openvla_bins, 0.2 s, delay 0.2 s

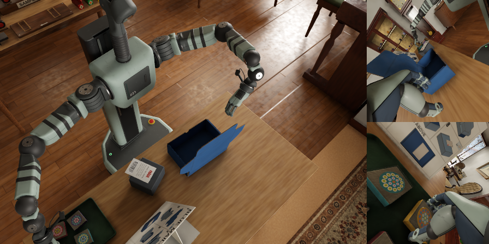R -468 514 1109, -7 57 82, 54 71 -45, 58, tips 13 -2 105, 18 68 106, 3 69 106, -10 69 102. L 225 -60 1349, -7 59 80, 68 -56 47, 44, tips 13 -10 104, 18 -68 105, 4 -67 105, -11 -68 102. Base. Camera 2017, 1 -54 -84

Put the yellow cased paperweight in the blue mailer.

128 123 119 128 128 128 121 129 145 127 127 120 126 128 124 127 128 126 128 128 128 128 128 128 128 140 128 128 128 128 128 128 128 128 128 128 128 128 128 128 128
